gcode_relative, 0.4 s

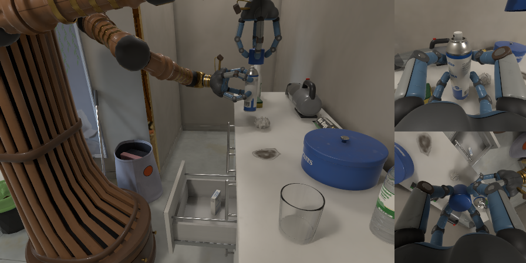R 786 90 752, 0 -1 -100, 0 100 -1, 50, tips 0 -35 178, 34 0 178, 0 35 179, -35 0 178. L 780 210 601, 97 -25 -5, -14 -69 71, 68, tips 0 45 177, 43 -10 176, 7 -43 176, -40 7 176. Camera 693 -839 869, -13 90 -42, 99 13 -4

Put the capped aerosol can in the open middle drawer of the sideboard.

T1 G91 G1 X-10.9 Y85.4 Z-6.0 A0.0 B0.0 C0.0 S35.4
T2 G91 G1 X-13.6 Y-7.3 Z2.5 A0.1 B0.2 C-5.6 S53.1
T2 M100 (thumb) 1.0 -0.2 0.0
T2 M100 (index) 1.0 0.0 0.1
T2 M100 (middle) -3.2 -0.1 0.1
